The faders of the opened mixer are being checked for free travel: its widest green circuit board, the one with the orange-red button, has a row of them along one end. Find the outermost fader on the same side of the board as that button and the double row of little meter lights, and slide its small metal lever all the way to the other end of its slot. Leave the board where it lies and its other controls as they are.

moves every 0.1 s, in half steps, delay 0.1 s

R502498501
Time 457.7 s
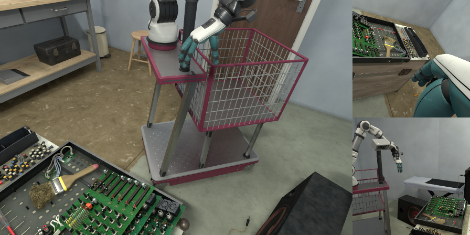C539 R525572412500600500404500473096t515488623i521606624m504606625r487607622e513463489

Rm500498500
Ri498500500m500481499r500489501
Ri496500500m500456485r500458494
Ri495500500m502446462r502437467
Rm502461457r503451448
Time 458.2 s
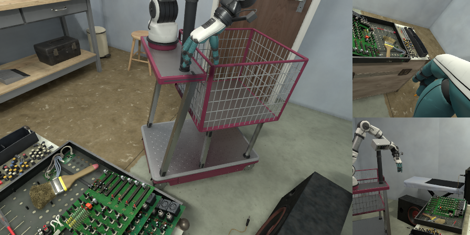C539 R525572412500600500404500473085t515488623i518605624m504570616r487574619e513463489

Ri498500500m502484471r502480459
Rr501497481
Rm500499494r500499494
Rm500500495r500501495
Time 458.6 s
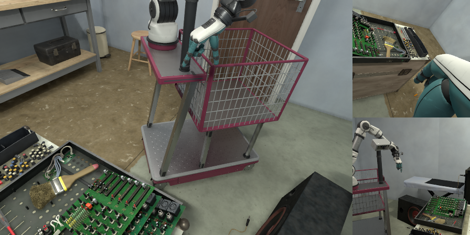C539 R525572412500600500404500473071t515488623i515605624m506543579r490539571e513463489

Rt507504501i500503499m500500498
Rt535525501i503513494m499504519r500500506
Rt556555488i507528484m498531546r498510535
Rt549580468i509532477m498584540r495553552
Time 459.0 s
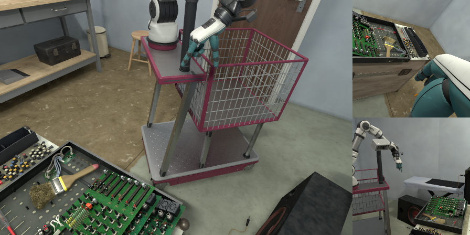C539 R525572412500600500404500473061t540502625i517613621m505544589r490539572e513463489

Rt511586454i508523482m499600506r493596526
Rt484561464r495590492
Ri502504495m501526484r499541485
Rt487509496i499500500m500507493r500509492
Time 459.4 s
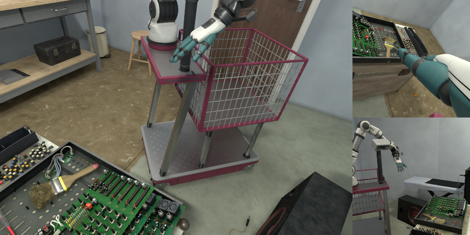C539 R525572412500600500404500473032t566597578i526641601m504647609r483637606e513463489

Rt495494506i493477518m499479513r500492506
Rt493479512i490444527m499430516r502451515
Rt485465511i492425521m502403483r506412493
Rt473458500i499435505m503427453r507419455
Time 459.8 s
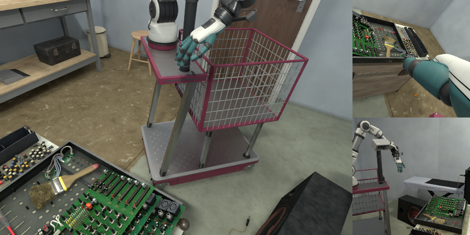C539 R525572412500600500404500473000t553588586i517600626m503596625r485603620e513463489

Rt472463494i501464497m503469458r503458451
Rt482478494m501494483r501492470
Rt491490498m500499493
Rt498498498i500501501r500500496
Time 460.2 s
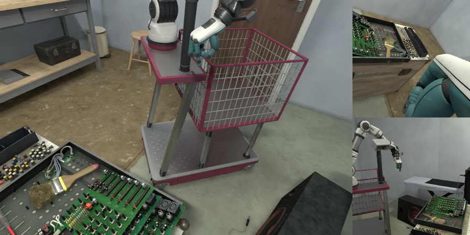C539 R525572412500600500404500473000t524547582i517549625m506544578r490540568e513463489

Rt498498498i500497499e507500504
Ri500498499e520500511
Re530502516
Re533502519
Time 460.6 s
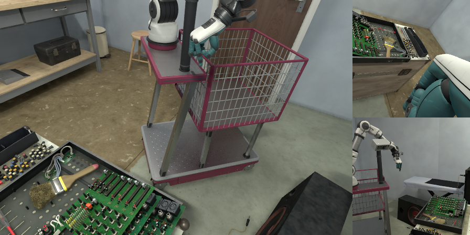C539 R525572412500600500404500473000t522544581i517546624m506544574r490540566e515463490

Ri500502501e533502519
Re535504519
Re535506519
Re535506519
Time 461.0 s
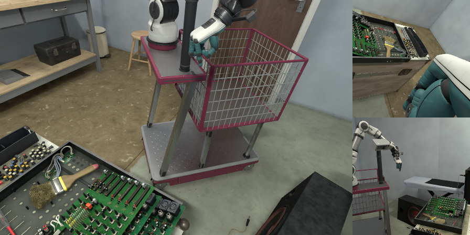C539 R525572412500600500404500473000t521544580i518547624m506544574r490540566e522464494

R500494494500498500500e529506512
R496484474500490500500e513504500
R489474451502482499500
R479462429504476499500
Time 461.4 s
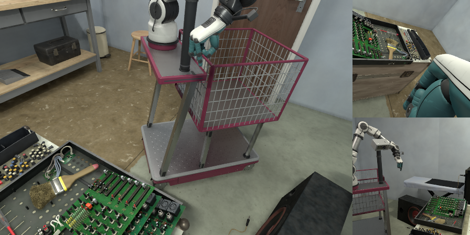C539 R524570409501600501405501469000t521544580i518548625m506544574r490540566e527465496

R466450416503472497500
R455444413503468497500
R443442415503466497500
R434444420501468498500
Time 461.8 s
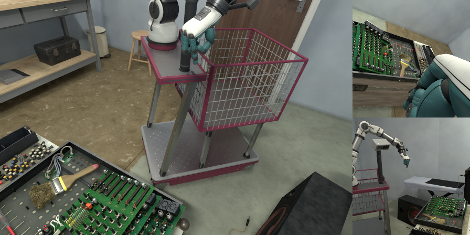C539 R517560392502600504414504450000t521544580i518548625m506544574r490540566e522465491

R425450424501470496500
R419460432499472496500
R406468432499472496500
R404484439497472497500
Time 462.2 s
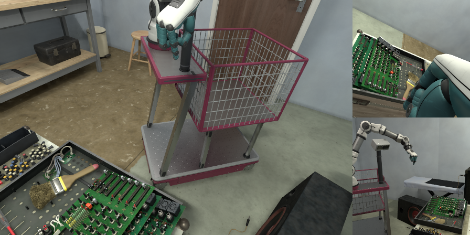C539 R500551376503600506426506433000t521544580i518548625m506544574r490540566e512465485

R402504446497474497500
R400524451497476497500
R406544457495478497500
R412564464494478495500
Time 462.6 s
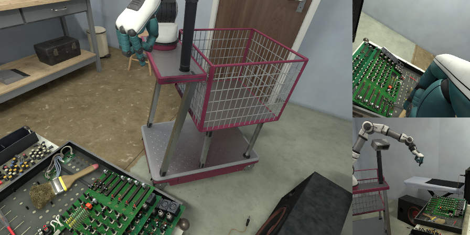C539 R480553365504600506440507421000t521544580i518548625m506544574r490540566e501467477

R422578471494478495500
R430592475493478496500
R442598482493480496500
R452602485493484496500
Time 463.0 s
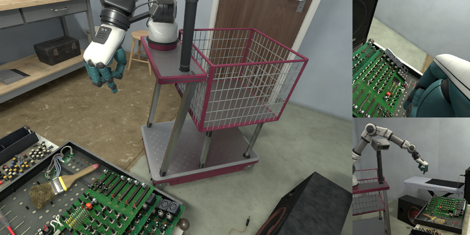C539 R464570358506600503453505412000t521544580i518548625m506544574r490540566e488473468

R459608489493484496500
R466612491490484495500
R469612493490486495500
R475616495490488495500
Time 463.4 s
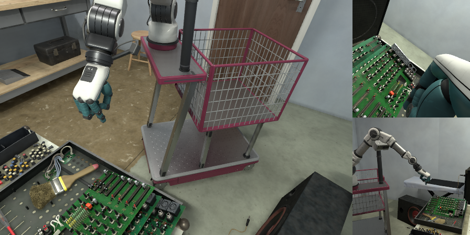C539 R455593355509600498464502407000t521544580i518548625m506544574r490540566e474481459

R485616498488488493500
R488616502488488493500
R490610503488490493500
R497598503490492495500
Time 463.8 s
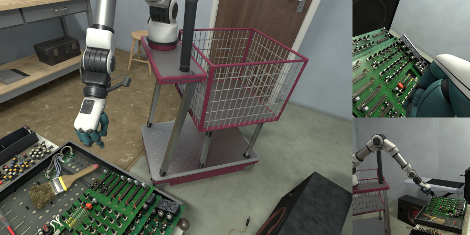C539 R452617354513599492472496404000t521544580i518548625m506544574r490540566e460495451

R500582506491494497500
R502560508493496496500
R504538507493498498500
hold
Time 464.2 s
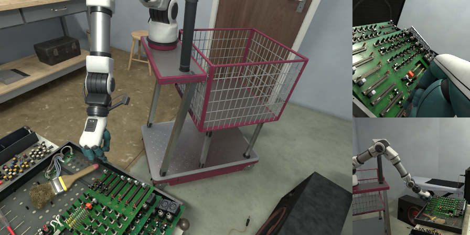C539 R451633355517598487475491403000t521544580i518548625m506544574r490540566e451507446

R503502503
hold
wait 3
R502494501
hold
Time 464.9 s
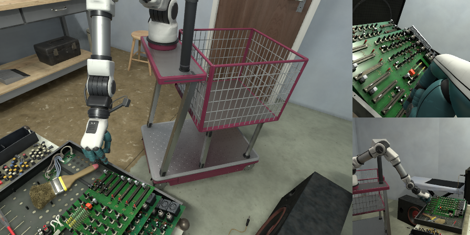C539 R452634355516598486475490404000t521544580i518548625m506544574r490540566e451509445

hold
hold
R502516508
R504536513
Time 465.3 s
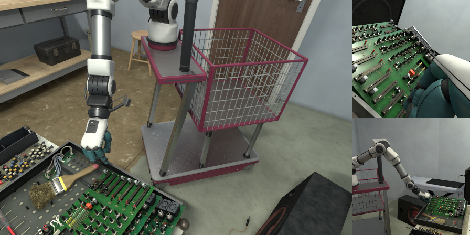C539 R452634355516598486475490404000t521544580i518548625m506544574r490540566e451509445

R506544513
R507538510
R506528507
R506518507
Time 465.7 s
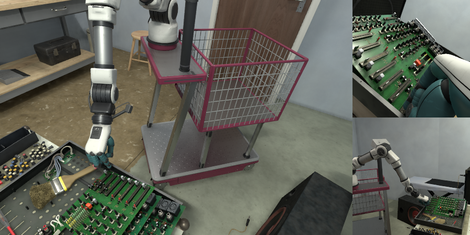C539 R453643358516598486475490404000t521544580i518548625m506544574r490540566e451514442

R504510505
hold
R499500498
R495498491
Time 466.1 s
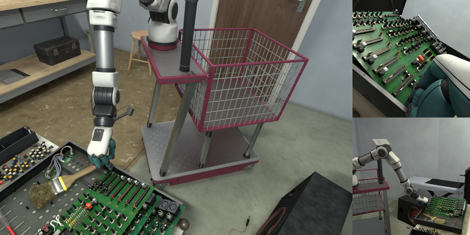C539 R453645358516598486475490404000t521544580i518548625m506544574r490540566e451516441

R491498484
R488498481
R486498475
R483498472i499501500
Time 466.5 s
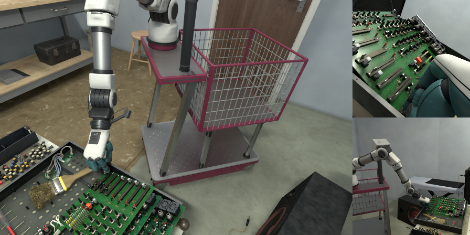C539 R451645355516598486475490404000t521544580i518547624m506544574r490540566e450518441

R483498470
R483498472
R484498476
R487496479
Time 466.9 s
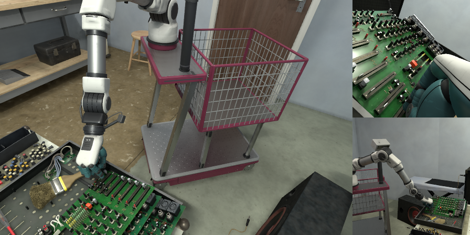C539 R447646348516598486475490404000t521544580i518545624m506544574r490540566e447522440

R491496484i499503501
R494496487
R493496492i499504501
R496498495i499504501
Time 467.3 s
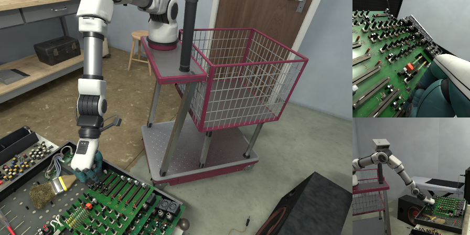C539 R445646345516598486475490404000t521544580i517547624m506544574r490540566e445525440

hold
hold
R500496500i499505502
hold
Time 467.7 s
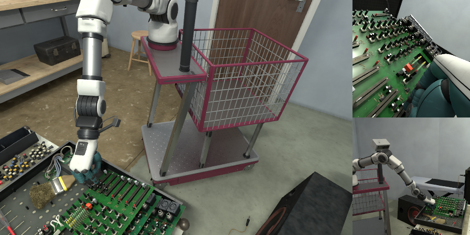C539 R445646344516598486475490404000t521544580i517547624m506544574r490540566e445525440

hold
R504496505i499504501
R504492507i499502501
R506480507i499502501
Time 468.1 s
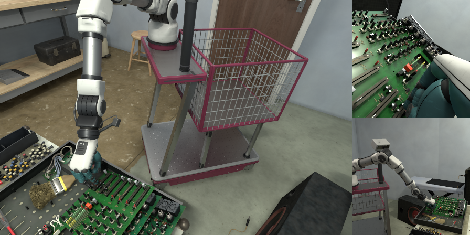C539 R445645345516598486475490404000t521544580i517550625m506544574r490540566e445525440

R504464507i500499500
R505446509i500498499
R506432513i500498499
R509426516
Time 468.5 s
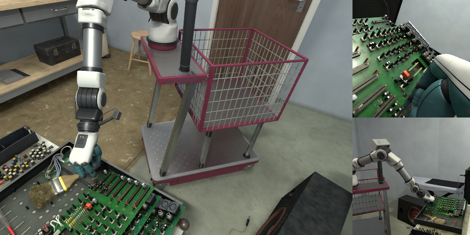C539 R446638346516598486475490404000t521544580i517548625m506544574r490540566e446520442

R511428516
R508446512
R507464508
R504482505
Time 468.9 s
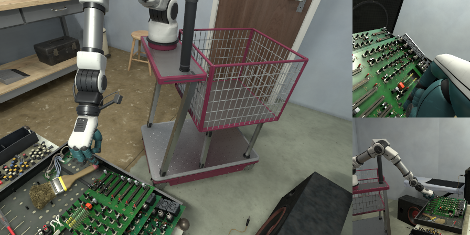C539 R447626349516598486475490404000t521544580i517548624m506544574r490540566e448508447

hold
hold
hold
hold
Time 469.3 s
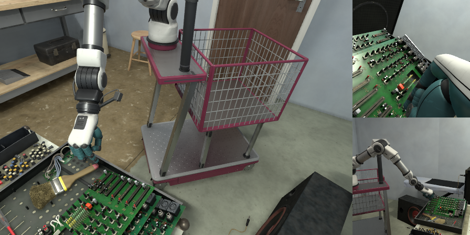C539 R448624349516598486475490404000t521544580i517548624m506544574r490540566e448507448

R501496502
hold
hold
hold
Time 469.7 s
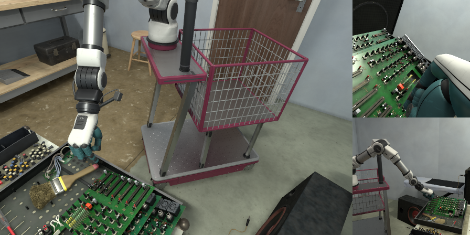C539 R447624349516598486475490404000t521544580i517548624m506544574r490540566e448507448

done
